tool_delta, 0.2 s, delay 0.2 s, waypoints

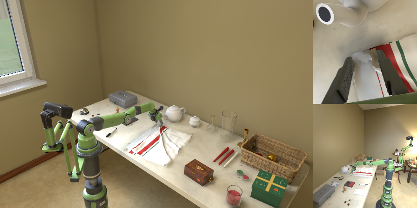R 28 1116 1847, 31 86 40, 80 -1 -60, 45. Camera 1153, 0 45 89, 100 0 0

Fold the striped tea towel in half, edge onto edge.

R498503465501486497514
